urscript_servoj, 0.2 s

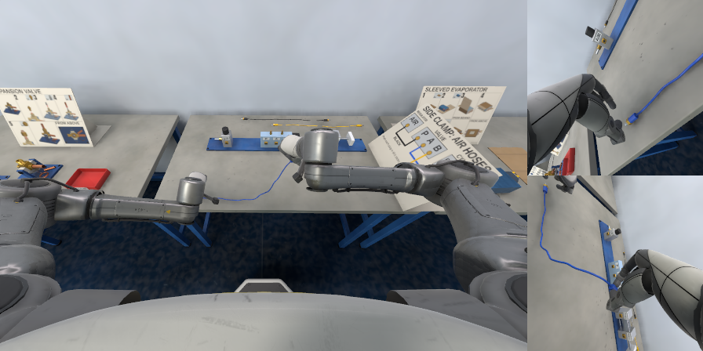R joints 50 47 -67 134 21 -85 39, 557 -109 233, 30 -31 -90, 72 69 0, 0, tips 18 40 122, 19 64 123, 7 49 68, -11 47 60. L joints 44 58 -91 119 5 -83 83, 531 292 54, 2 42 -91, -100 5 0, 14, tips 16 -29 122, 18 -72 124, 7 -47 80, -11 -43 71. Torso joints 844. Base. Head 0 53. Camera 129 0 714, 60 0 -80, 0 -100 0
servoj([0.8644, 0.8251, -1.1727, 2.3445, 0.3580, -1.4914, 0.6796]) # right
rq_move(255) # right
set_thumb([0.018, 0.040, 0.122]) # right
set_index([0.019, 0.064, 0.123]) # right
set_middle([0.007, 0.049, 0.068]) # right
set_ring([-0.011, 0.047, 0.060]) # right
servoj([0.7701, 1.0088, -1.5858, 2.0828, 0.0907, -1.4559, 1.4480]) # left
rq_move(221) # left
set_thumb([0.016, -0.029, 0.122]) # left
set_index([0.018, -0.072, 0.124]) # left
set_middle([0.007, -0.047, 0.080]) # left
set_ring([-0.011, -0.043, 0.071]) # left
set_torso([0.844])
set_base([0.000, 0.000, 0.0000])
set_head([-0.0004, 0.9292])

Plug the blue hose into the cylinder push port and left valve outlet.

servoj([0.8659, 0.8256, -1.1714, 2.3457, 0.3606, -1.4927, 0.6796]) # right
set_thumb([0.019, 0.055, 0.115]) # right
set_index([0.022, 0.050, 0.117]) # right
servoj([0.7458, 0.9880, -1.6079, 2.0304, 0.0443, -1.4046, 1.4501]) # left
set_index([0.017, -0.072, 0.124]) # left
set_ring([-0.010, -0.043, 0.072]) # left
set_torso([0.843])
